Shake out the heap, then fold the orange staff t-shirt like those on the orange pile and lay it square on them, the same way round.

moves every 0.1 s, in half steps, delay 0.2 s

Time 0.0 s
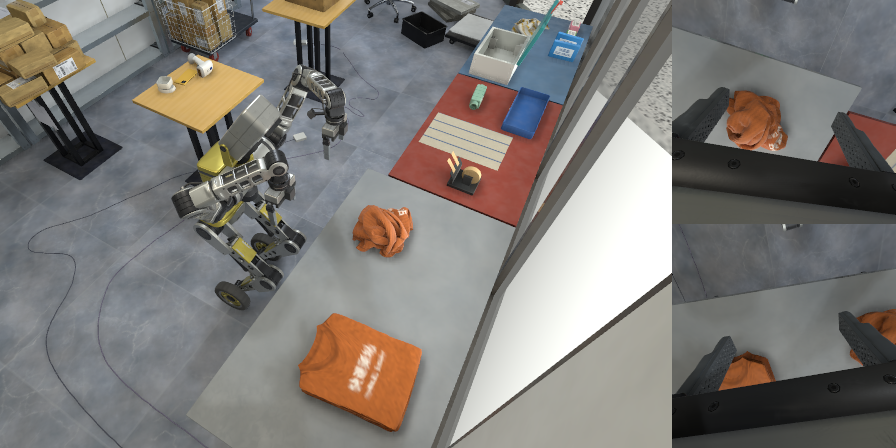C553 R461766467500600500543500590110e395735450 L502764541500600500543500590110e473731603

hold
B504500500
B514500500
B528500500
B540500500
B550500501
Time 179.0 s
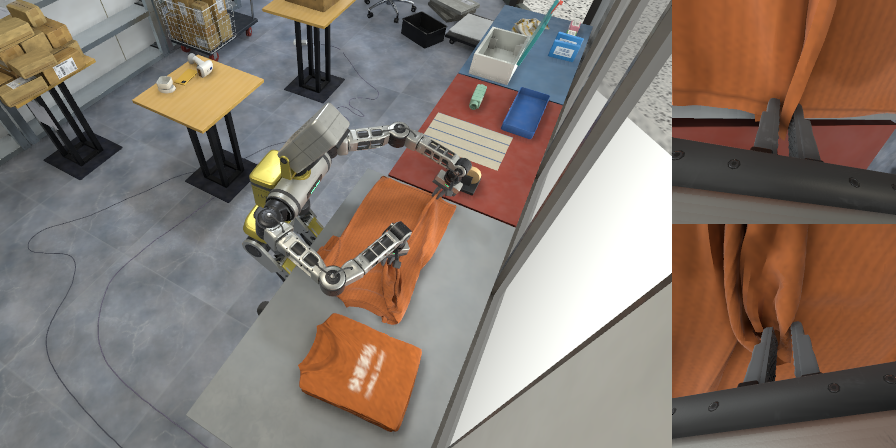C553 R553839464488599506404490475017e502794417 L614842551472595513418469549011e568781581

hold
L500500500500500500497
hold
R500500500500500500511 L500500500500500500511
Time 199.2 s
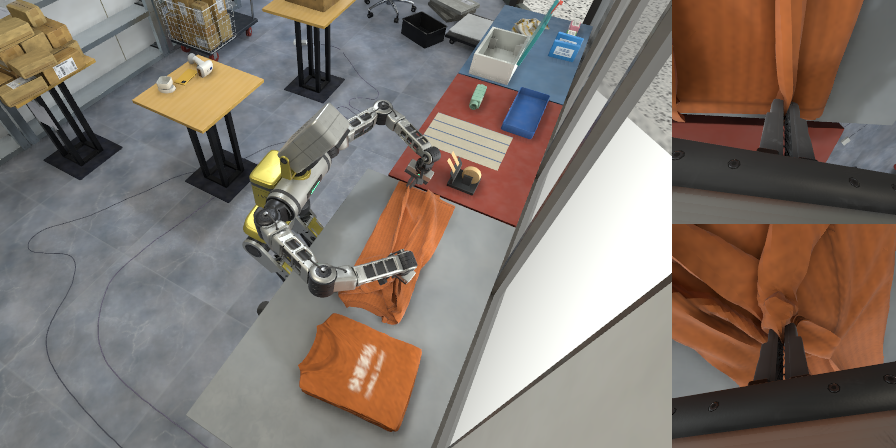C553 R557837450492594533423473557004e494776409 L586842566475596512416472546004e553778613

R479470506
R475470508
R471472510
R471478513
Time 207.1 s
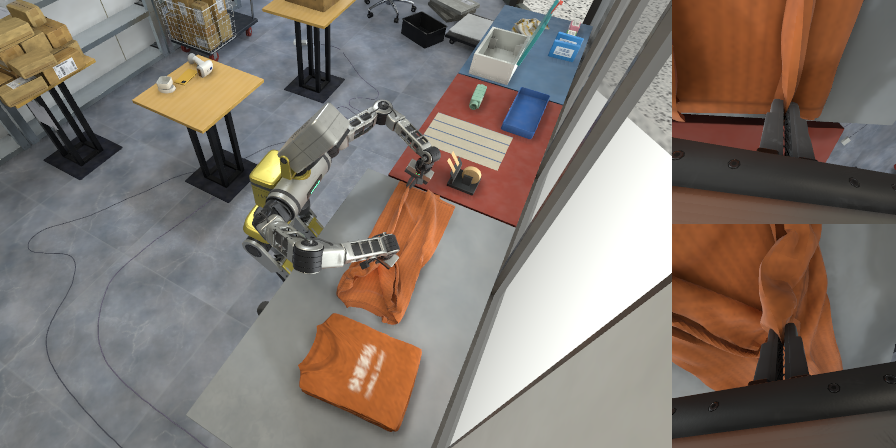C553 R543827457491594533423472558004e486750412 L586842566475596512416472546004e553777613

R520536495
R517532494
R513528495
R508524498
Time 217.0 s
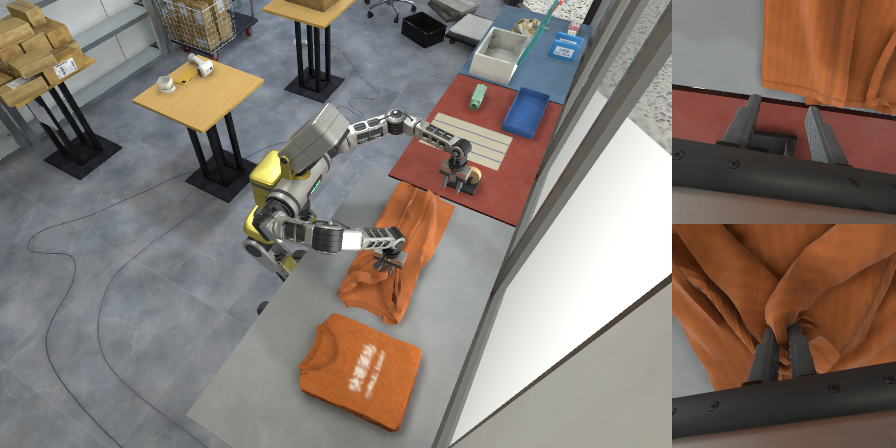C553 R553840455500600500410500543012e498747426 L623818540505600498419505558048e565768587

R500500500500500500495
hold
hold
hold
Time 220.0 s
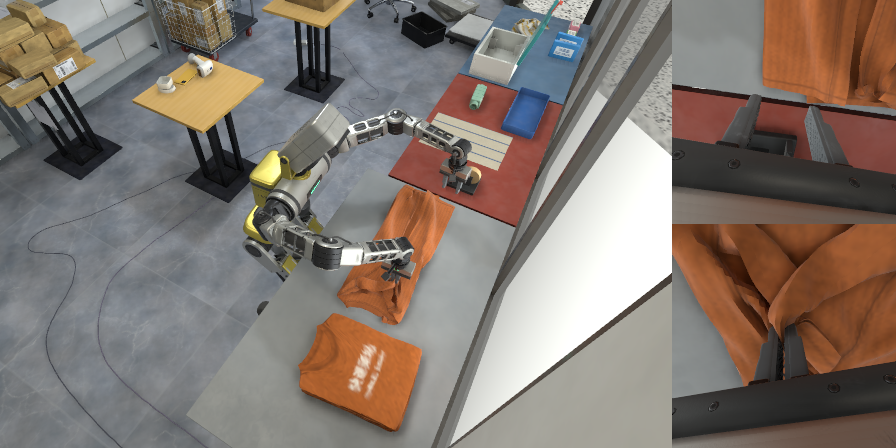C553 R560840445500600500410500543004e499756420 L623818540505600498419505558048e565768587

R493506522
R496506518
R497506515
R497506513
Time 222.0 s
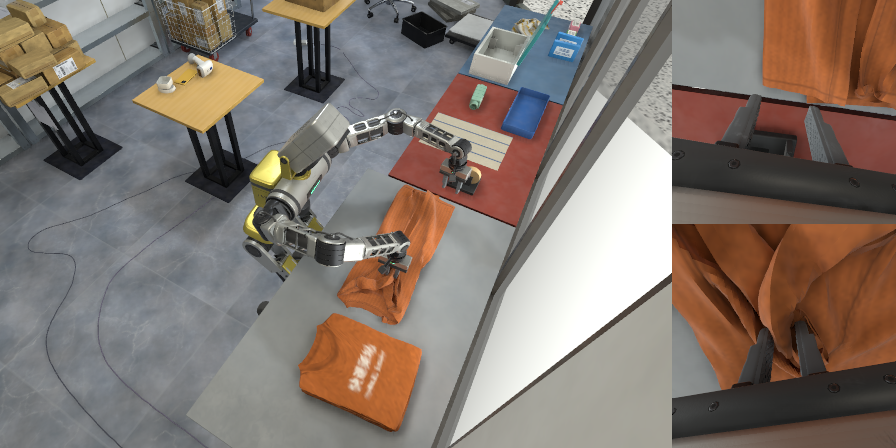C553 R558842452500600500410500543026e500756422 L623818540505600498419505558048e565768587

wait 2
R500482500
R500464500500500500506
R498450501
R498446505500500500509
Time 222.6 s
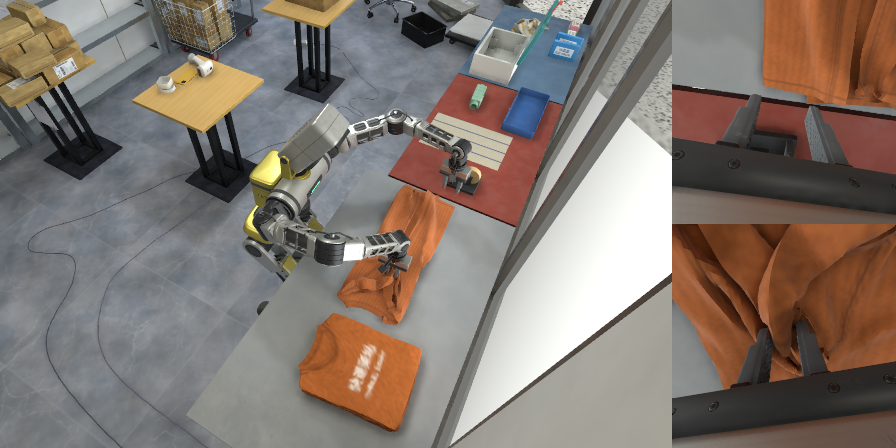C553 R558839452500600500410500543027e499754422 L623818540505600498419505558048e565768587

R494454519
R490468534500500500504
R485476559
R477480579500500500504
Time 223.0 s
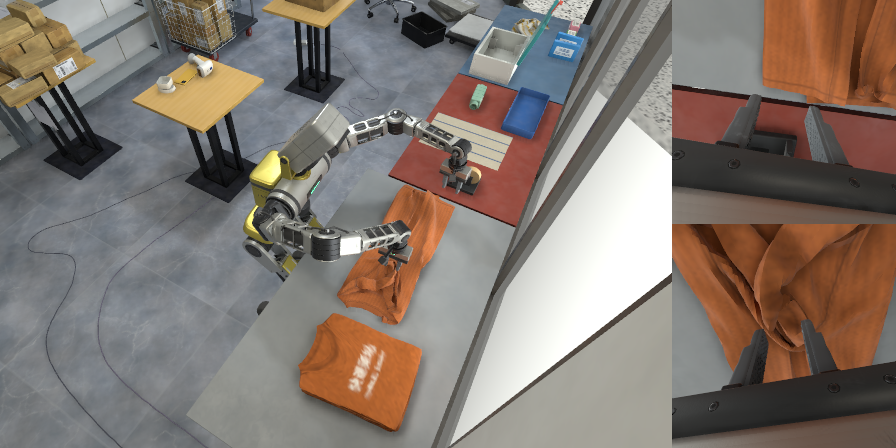C553 R556829457500600500410500543040e497749423 L623818540505600498419505558048e565768587

R474488585
R475494584500500500505
R477504579
R478512572501500502504
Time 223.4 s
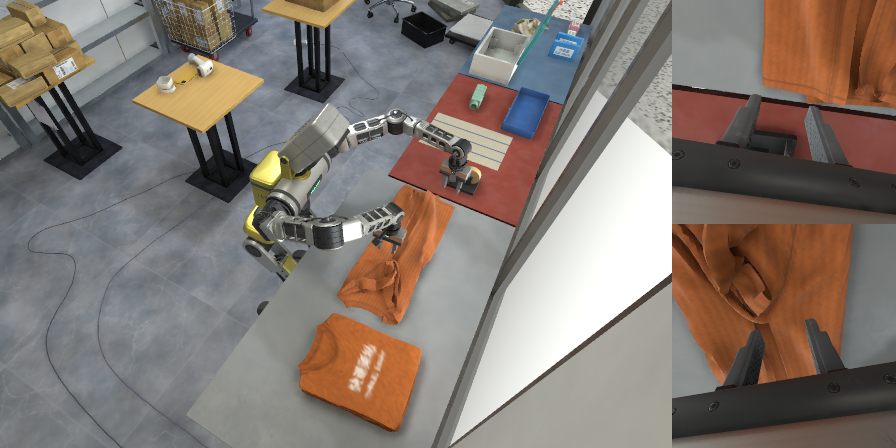C553 R551826475500600500410500543049e500744431 L623818540505600498419505558048e565768587

R482516563
R484518553
R487516540
R491512527
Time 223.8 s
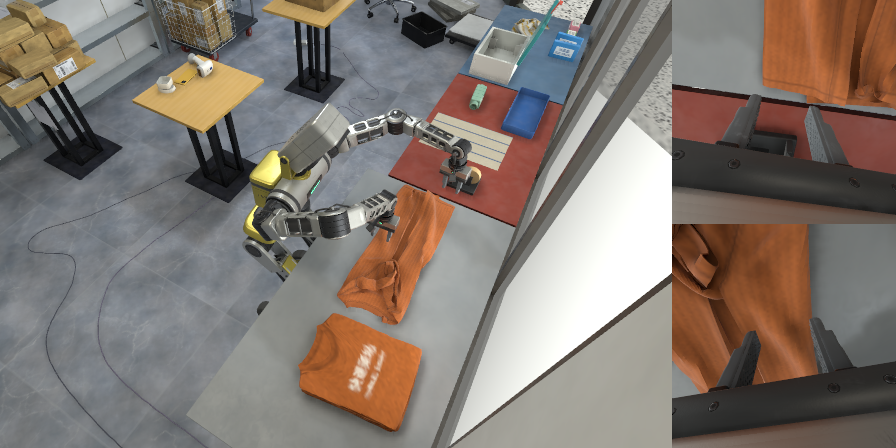C553 R547829489500600500410500543053e504744439 L623818540505600498419505558048e565768587

R496506513
hold
hold
R508500507500496500500
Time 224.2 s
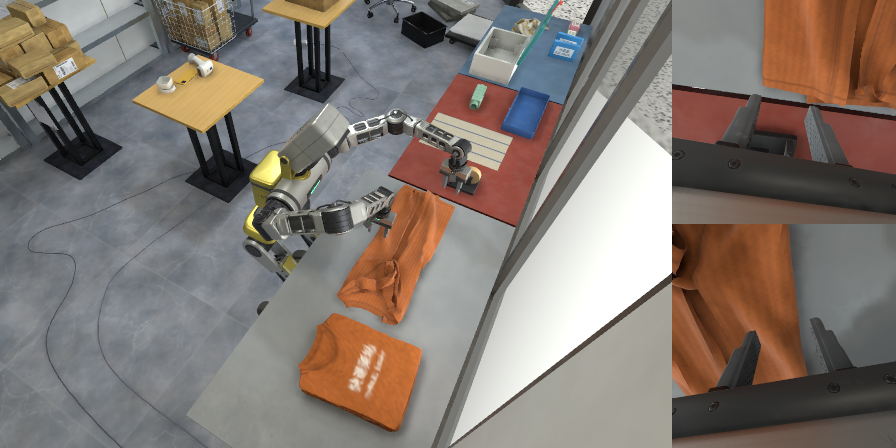C553 R546831493500600500410500543053e505744442 L623818540505600498419505558048e565768587

R515502517500490500495
R522508525500484500500
R525516528500480500494
R525524528499476498500
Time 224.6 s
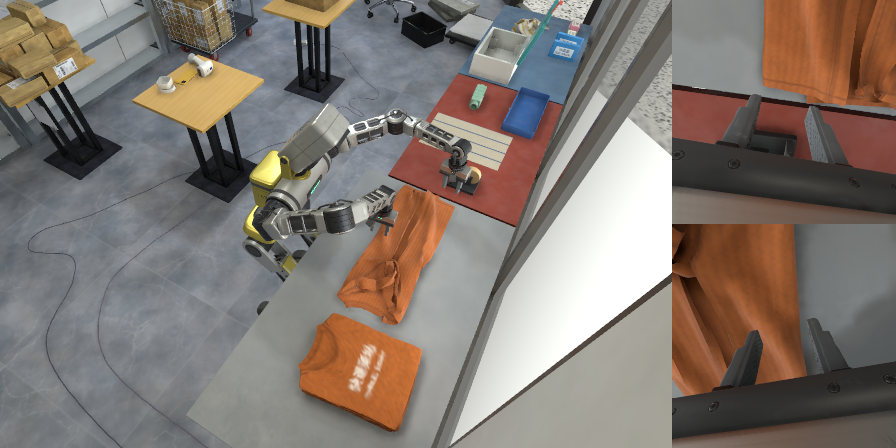C553 R549831496500600500407500537048e508746445 L623818540505600498419505558048e565768587

R522530525499476498500
R514536518500484500500
R507540510500492500500
R504536504
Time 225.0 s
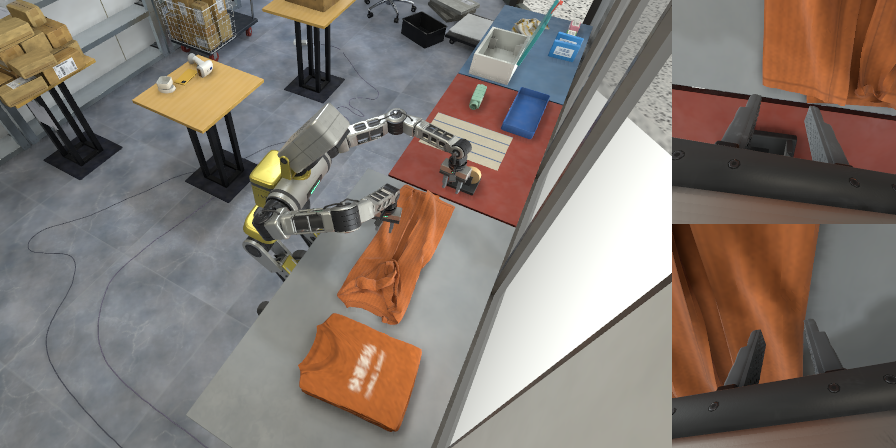C553 R553838501500600499402500521042e513753450 L623818540505600498419505558048e565768587

R503530501
R500518500
R498506501502500499497
hold
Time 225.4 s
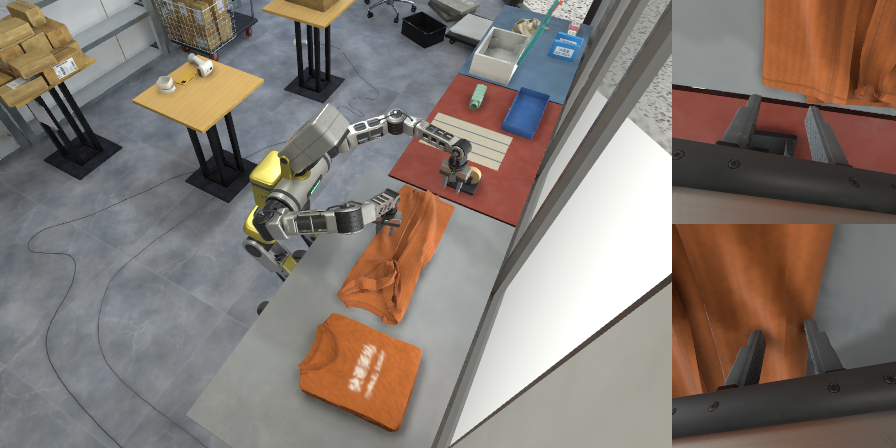C553 R554844502500600500402500520042e515756451 L623818540505600498419505558048e565768587

R500500500500500500500
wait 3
R500500500500500500492
hold
hold
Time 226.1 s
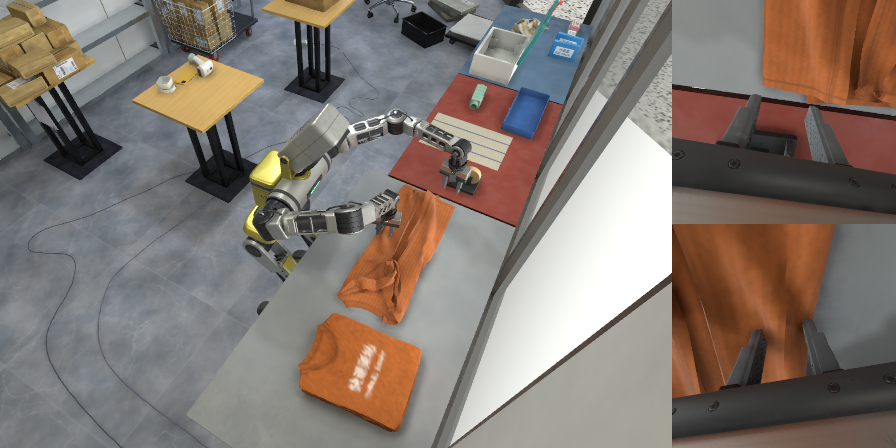C553 R554845502500600500402500520039e515756451 L623818540505600498419505558048e565768587

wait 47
R500500500500500500490
hold
R500500500500500500497
hold
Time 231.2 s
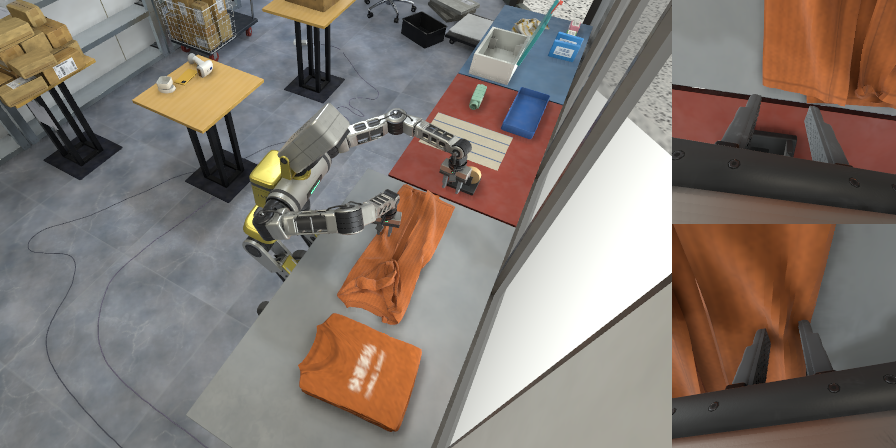C553 R554844502500600500402500520022e515756451 L623818540505600498419505558048e565768587

R500500500500500500492
hold
hold
hold
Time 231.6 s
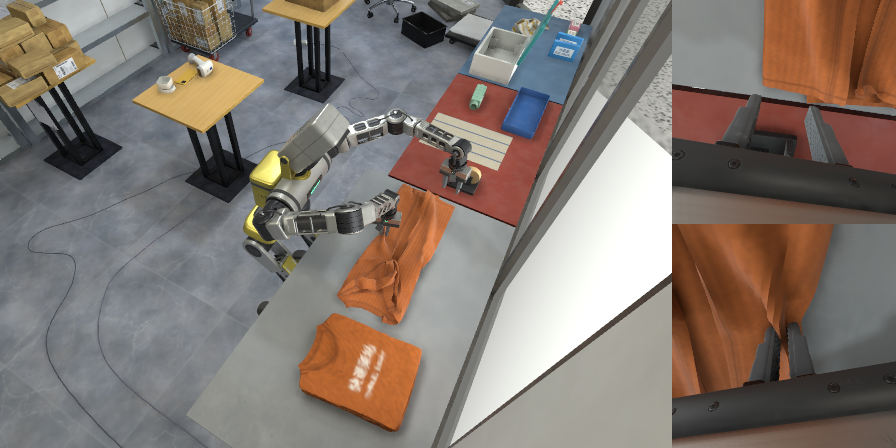C553 R554844502500600500402500520011e515756451 L623818540505600498419505558048e565768587

hold
hold
hold
hold
hold
hold
hold
hold
hold
hold
hold
hold
hold
hold
hold
hold
hold
hold
hold
hold
hold
hold
hold
hold
hold
hold
hold
hold
hold
hold
hold
hold
hold
hold
hold
hold
hold
hold
hold
hold
hold
hold
hold
hold
hold
hold
R500500500500500500495
R500500500500500500495
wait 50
R497500504
R494498505
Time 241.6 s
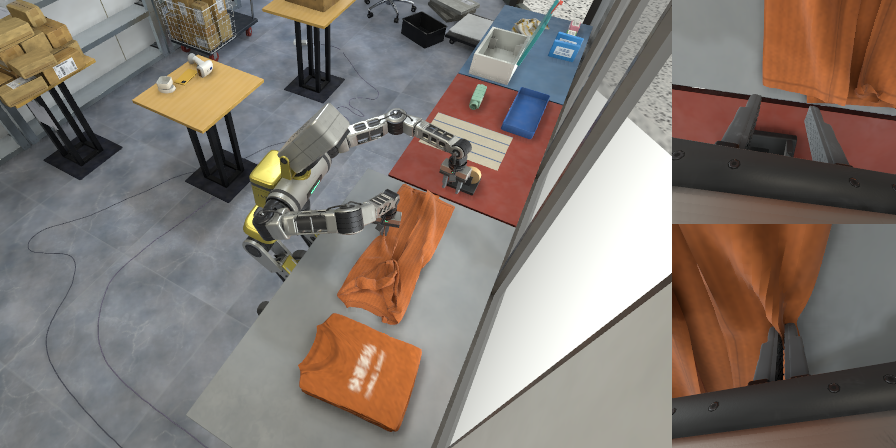C553 R554844502500600500402500520004e515756451 L623818540505600498419505558048e565768587

R489496510
R486496512
R485498514
R483500515
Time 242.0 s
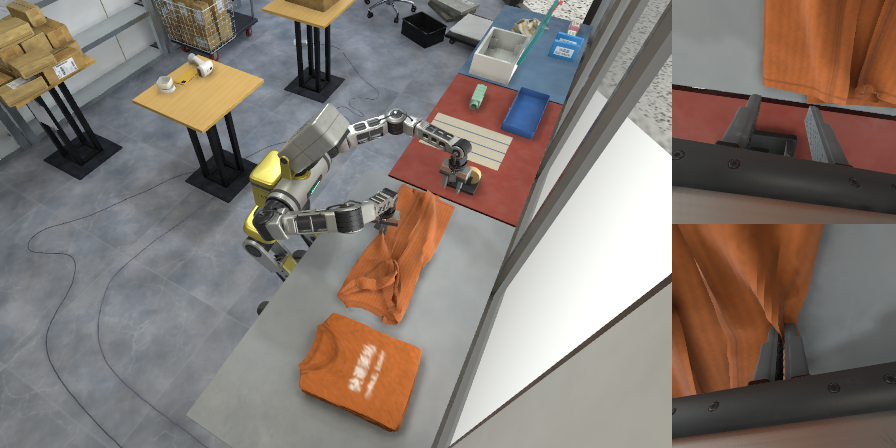C553 R552844504500600500402500520004e514755452 L623818540505600498419505558048e565768587

R483500515
R483502515
R484502513
R486502512
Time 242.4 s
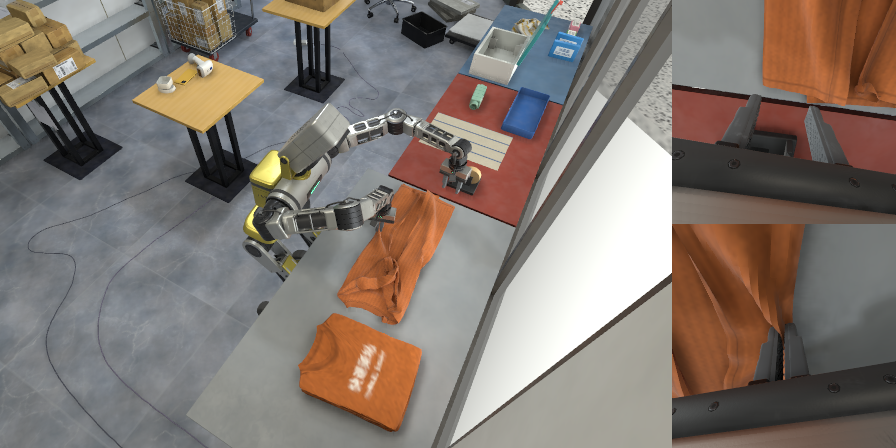C553 R548844507500600500402500520004e514754454 L623818540505600498419505558048e565768587

R489504510
R494502505
R496502502
hold
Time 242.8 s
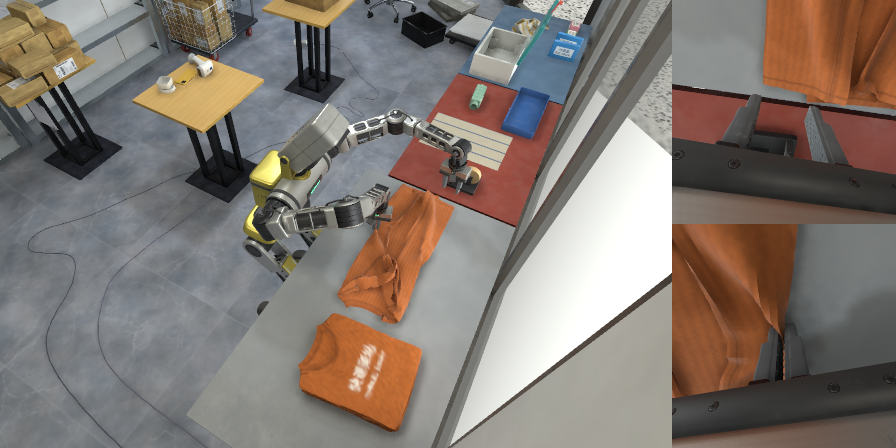C553 R546844509500600500402500520004e514753455 L623818540505600498419505558048e565768587

hold
R500500500
R500500500500500500511
hold
hold
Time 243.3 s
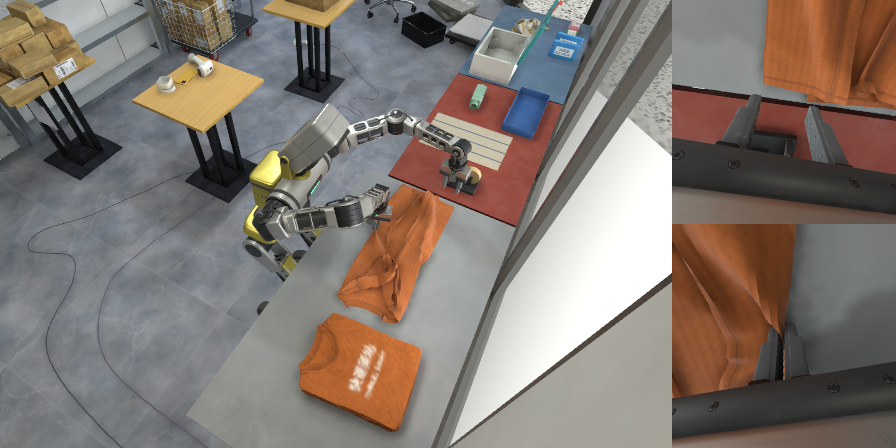C553 R546844509500600500402500520006e514753455 L623818540505600498419505558048e565768587

hold
R500500500500500500515
hold
R500496500
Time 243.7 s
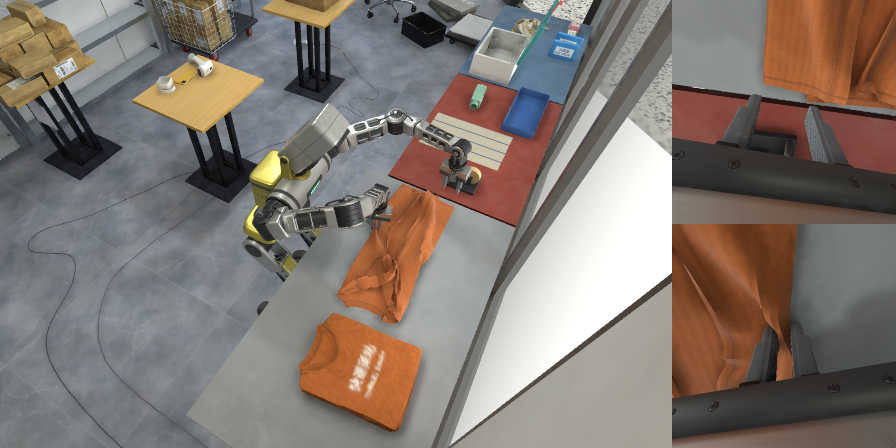C553 R545844509500600500402500520030e514753455 L623818540505600498419505558048e565768587

R501482502500496500500 L500502500500496500500
R501468502500492500503 L500502500499492498500
R502462504502486499500 L502502499497488499500
R504462504501480497500 L502502499497484499500
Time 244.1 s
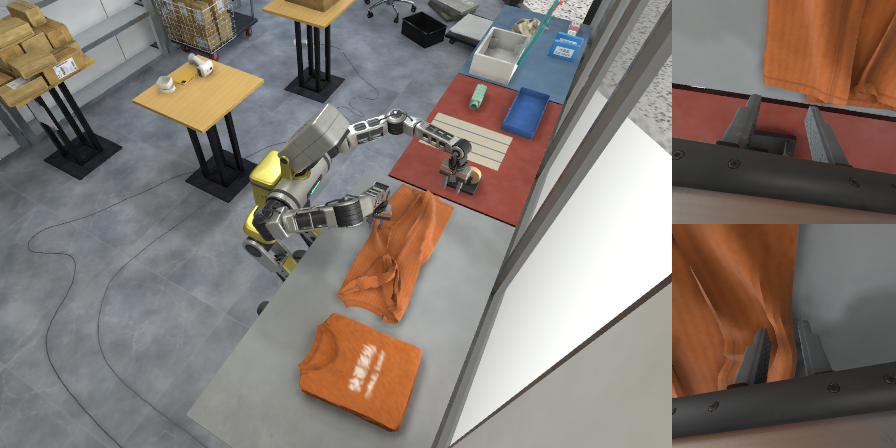C553 R546841509500600500401500517033e513751454 L623818540505600498417506555048e565769587

R508466507501474493500 L501504497497482499500
R510470511502470490500 L502504499496480500500
R509476513502468490500 L502504499495478498500
R512478514502468490503 L502504499496478497500
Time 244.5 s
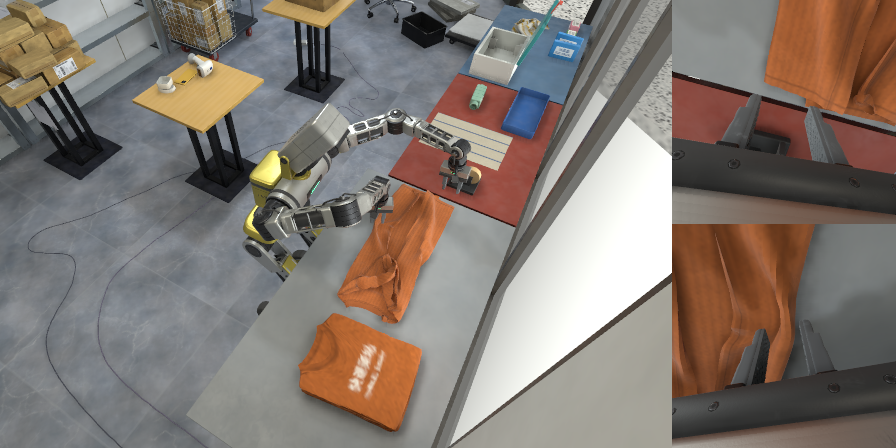C553 R547833511505600502400505498033e512749453 L624819540506600496410507543048e565769588

R514480515502468490500 L502504499497480499500
R517482516502468490500 L502506499496480500500
R517484516504468489500 L502506499495478498500
R516488519504468489500 L502506499496478497500
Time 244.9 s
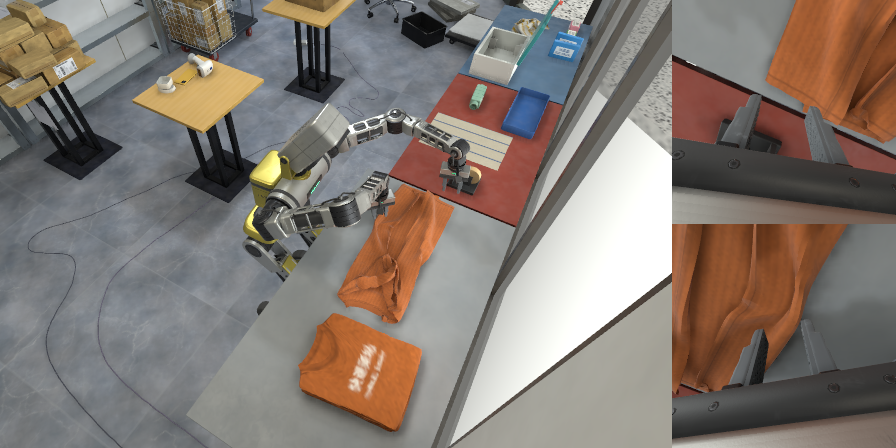C553 R550828514512599505404513473036e511748453 L624820540508599494404509528048e564770589

R516490519502468490500 L504504498497478499500
R516492519502470490503 L504504498496480500500
R518494518503470487500 L501506497495480498500
R519496520501468488500 L502506499496478497500
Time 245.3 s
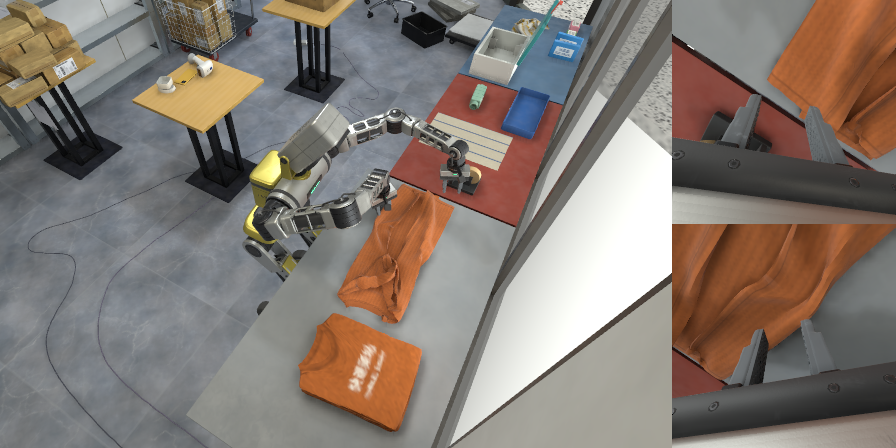C553 R554826518518598510415521451039e512749452 L625821539510599492401511511048e564770590

R519498520499470489500 L502504499497478499500
R518500518497470486500 L504504500496478500500
R518500518496470484500 L503506501495480498500
R519498520495472485503 L502506499496480497497
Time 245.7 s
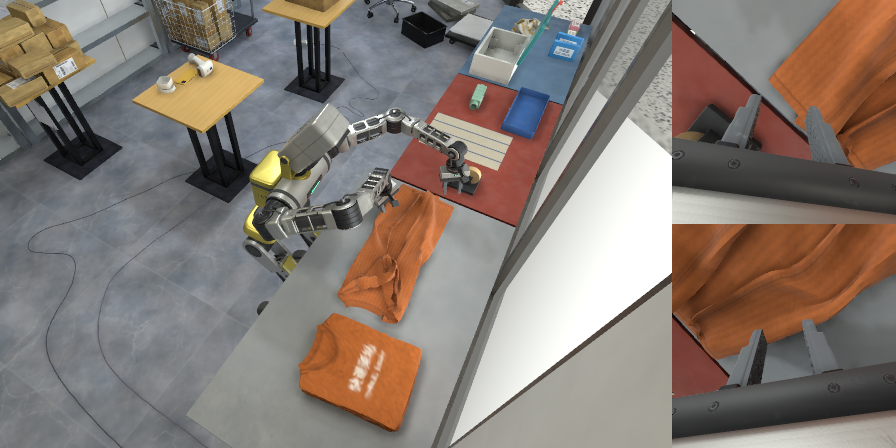C553 R558825522524596515431528433039e513751453 L625822539513599491401512494048e564771591

R520498521494472483500 L504506498496478500500
R521500523495472482500 L503504496493480499500e498498505
R522500522495472482500 L501504497493480499500
R522498522494472483500 L502504499493480499500
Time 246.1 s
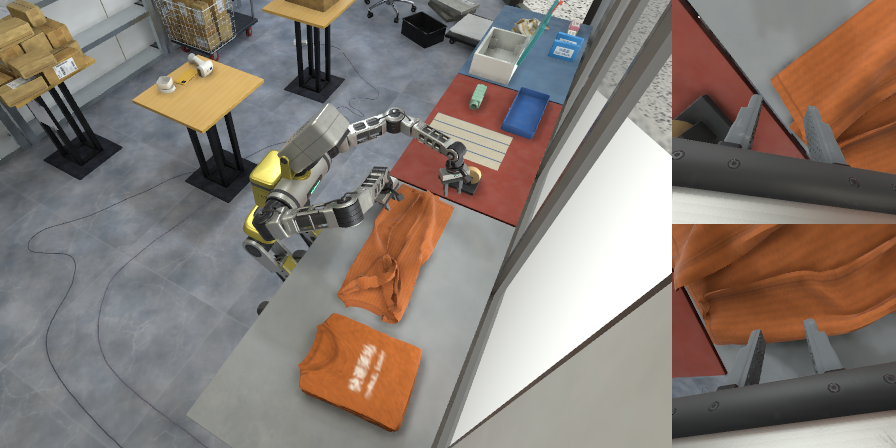C553 R562825527533593517452532418042e514752456 L626824539515598489403512477045e564771592

R522498522495472485500 L504506498493480499500
R521498523495472485500 L504506498493480499500
R522498522495472482503 L504506498493480499500
R522500522495472482500 L502506499493478499500
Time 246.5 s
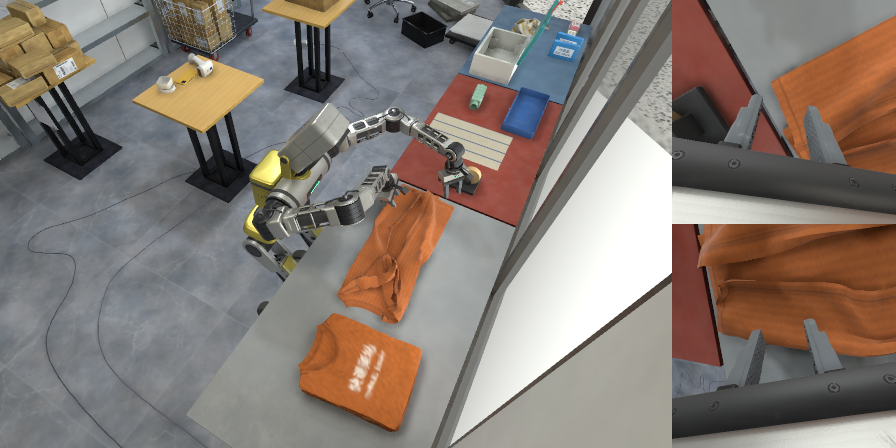C553 R567825532540589521475532409042e515753459 L626825538518598487408511462045e563772594

R522500520494472483500 L502506499494478501500
R522498520494472483500 L504506500494480501500
R522496520495472485500 L504506500493480499500
R519498520495472485500 L504506498493480499500
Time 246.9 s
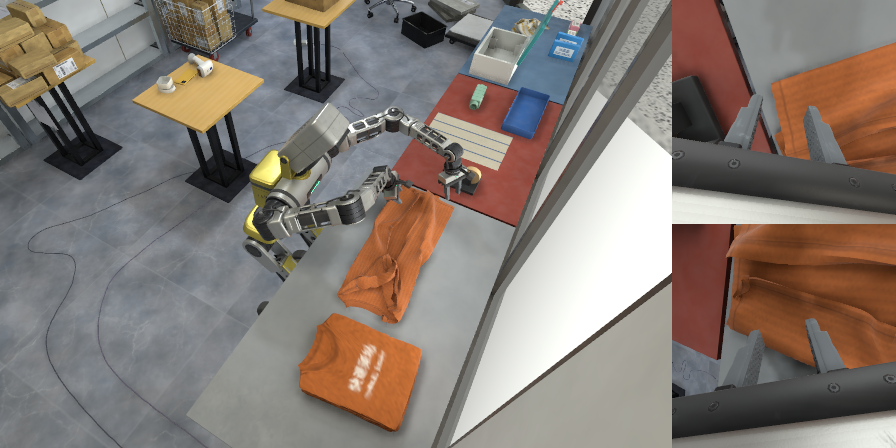C553 R572825537546585526500530405045e516755461 L627826538520597485416509447045e563772595

R518500518493472481500 L504506498493480499500
R521504514492474479500 L502506499493480499500
R521508514491476478500 L503506501493480499500
R521510514489478479500 L504508500493480499500
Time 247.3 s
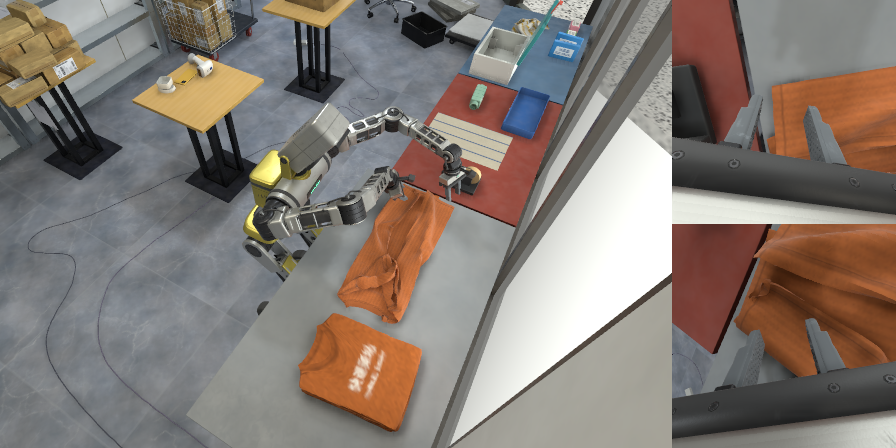C553 R577825541551580532524522406045e517758463 L628827538523596483425506434045e562773597

R521514514489476479500 L504508500493480499500
R521516510490476480500e509528500 L504506498493480499500
R518516509491480482500e512540492 L504506498496482500500e498494501
R515514508494484483500e510538493 L502506499496484500500
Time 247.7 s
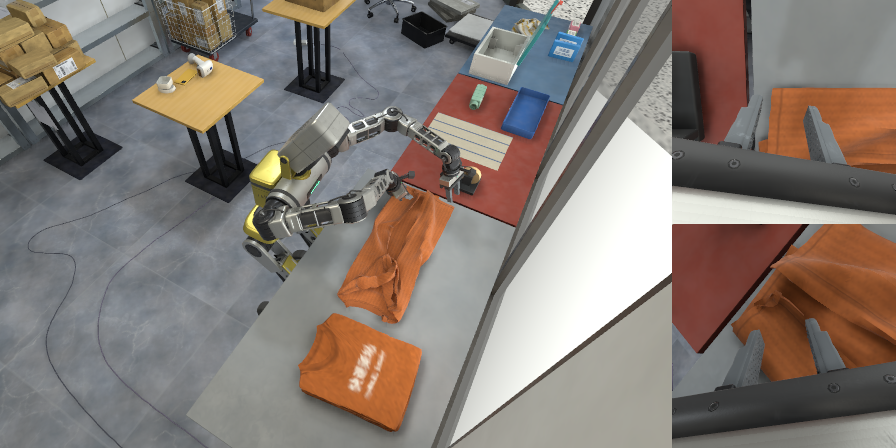C553 R581828544557574536544509411045e518761465 L629829538526595481437502423045e562774598

R511510508495488487500e506528495 L502502499496488500500
R507506505496492493500e504522496 L501502502497492499500
R504502500498496496500
R502502499 L500502500
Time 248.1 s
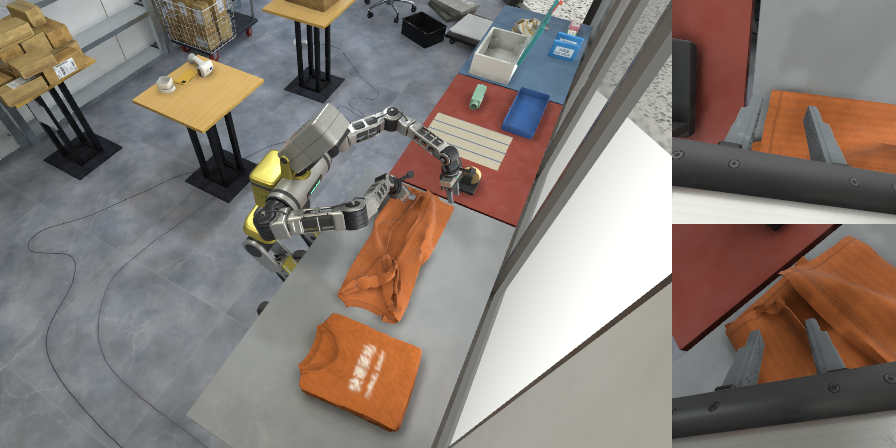C553 R584830545560570538553501415045e520768464 L629830538528594481444500417045e562774598

hold
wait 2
L500500496 B500500502
R500500504500498500500 L500500491 B500500505
R498500510 L502500490500502500500 B500500509
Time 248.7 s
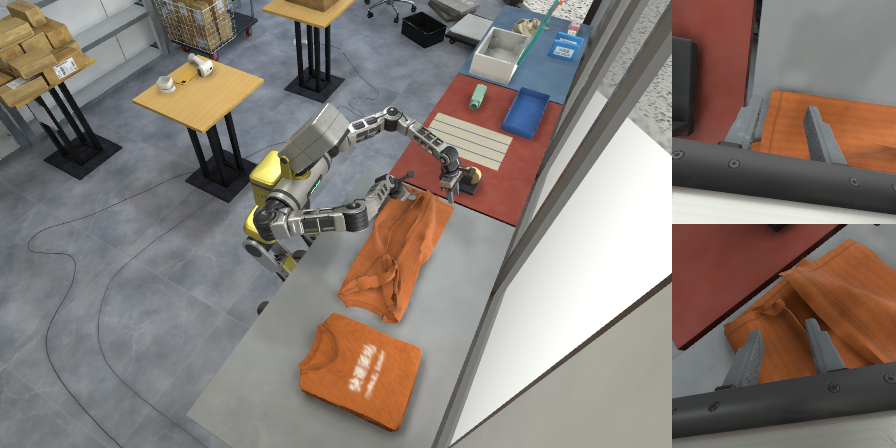C553 R584830546561569539554500416045e520768463 L629830538529594481445500417045e562774598

R497500513500496500500 L503500487 B500500513
R496500513 L502500481500504500500 B500500516
R496500513500498500500 L503500474500506500500 B500500518
R496500511500498500500 L503500467500506500500 B500500519
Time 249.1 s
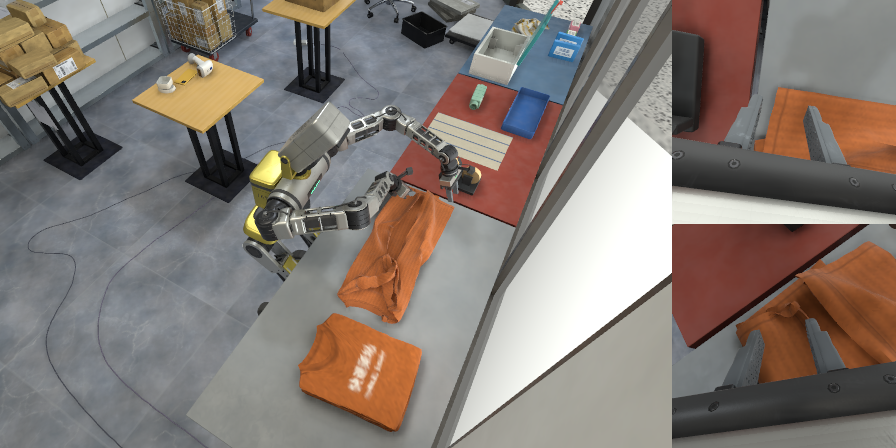C553 R583830553558569542559500419045e522769467 L629830541529594482446500416045e560774599

R499500507500498500500 L505500462500506500500 B500500520
R498500505 L505500457500506500500 B500500521
L504500455500506500500 B500500521
L504500455500508500500 B500500519
